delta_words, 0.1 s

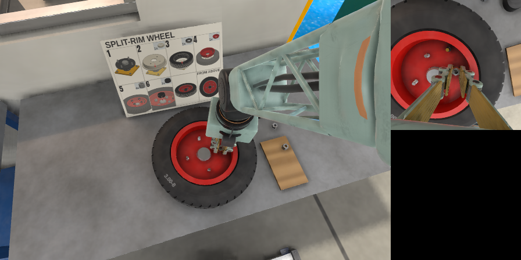R 97 677 251, 0 100 1, 99 0 -16, 18. Base. Camera 1575, 1 91 42, 100 -1 0

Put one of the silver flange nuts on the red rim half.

R right 2 near 2 tipnear 1 cw 20 close 8 B500500500
